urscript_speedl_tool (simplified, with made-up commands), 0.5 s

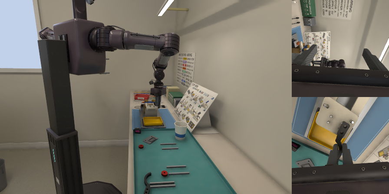R 92 343 1088, 0 100 -1, 77 0 63, 9. L -334 108 1447, 100 0 4, 0 -100 0, 110. Base. Camera 1349, 0 26 97, 100 -2 0

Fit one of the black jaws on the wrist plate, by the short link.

right: speedl(in_tool([0.006, -0.008, 0.022, 0.00, 0.00, 0.01]), a=5)
right: rq_move(240)
left: speedl(in_tool([0.001, 0.000, -0.001, 0.00, 0.00, 0.00]), a=5)
left: rq_move(0)
set_base([0.000, 0.000, 0.000])
